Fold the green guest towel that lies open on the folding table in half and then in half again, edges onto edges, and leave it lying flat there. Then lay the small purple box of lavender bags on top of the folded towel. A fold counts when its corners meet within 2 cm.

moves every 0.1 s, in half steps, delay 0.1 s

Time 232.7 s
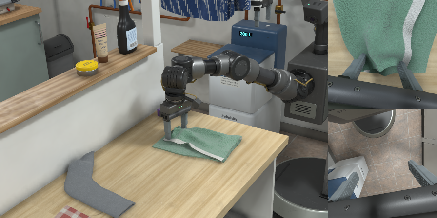C526 R604667812500600500444500417110e658631849 L499714639498600498430497429077e555670690

L491510490500500500500
L491508490500500500508
L491510488
L491510490500500500508
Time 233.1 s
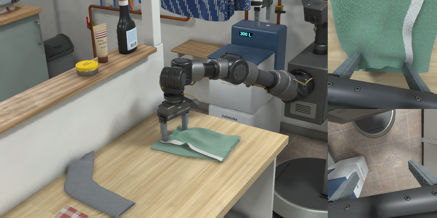C526 R604666812500600500444500417110e658631849 L498714638499600498430498429094e553673689

L491510488
L491510488500500500508
L491510488
L491508490
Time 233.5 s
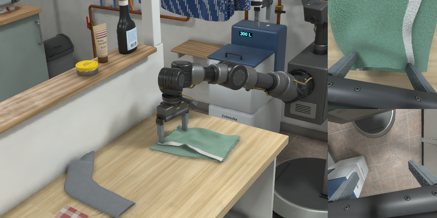C526 R604666812500600500444500417110e658631849 L497714637499600499430499429110e552679686

hold
hold
hold
hold
hold
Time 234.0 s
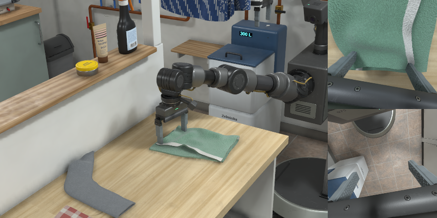C526 R604666812500600500444500417110e658631849 L496714636499600499430499429110e552681685

L498510499500502500500e504484505
L501510504500504500500e508466514
L507508511500510500500
L513508519498514499500
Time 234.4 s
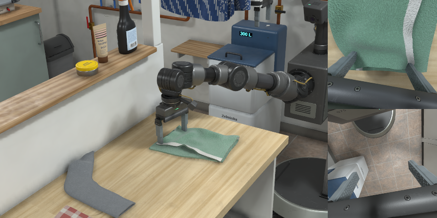C526 R604667812500600500444500417110e658631849 L497714637499600500427499431109e553676687

L519508524498516499500
L522508527499518498500
L524510529500520500500
L526510528500520500500
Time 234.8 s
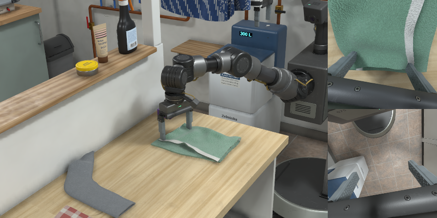C526 R604667812500600500444500417110e658631849 L500714642499600499420499440109e556666691

L525508524499518498500
L520510521499516498500
L515510517500512500500
L513506511500508500493
